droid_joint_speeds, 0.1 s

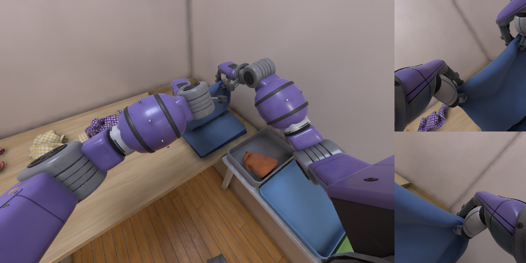R joints 55 38 -10 97 31 -56 7, 651 -318 999, 45 -4 -89, 89 11 45, 5, tips 17 34 124, 23 54 126, 9 55 126, -10 43 56. L joints 88 -1 -76 87 0 -90 77, 589 -130 999, 45 1 -89, -89 -3 -45, 4, tips 16 -35 124, 24 -55 126, 4 -53 125, -10 -43 56. Torso joints 444. Base. Head -20 49. Camera 154 -27 1326, 62 -23 -75, -34 -94 0

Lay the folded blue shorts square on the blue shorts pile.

[-0.33, 0.07, 0.11, 0.16, 0.00, 0.14, 0.04, 1.00, 0.000, 0.000, 0.000, 0.000, 0.000, 0.000, 0.000, 0.000, 0.000, 0.000, 0.000, 0.000, -0.14, -0.03, -0.11, 0.09, -0.14, -0.09, 0.11, 1.00, 0.000, 0.000, 0.000, 0.000, 0.000, 0.000, 0.000, 0.000, 0.000, 0.000, 0.000, 0.000, 0.000, 0.000, 0.000, 0.00, 0.00, 0.00]
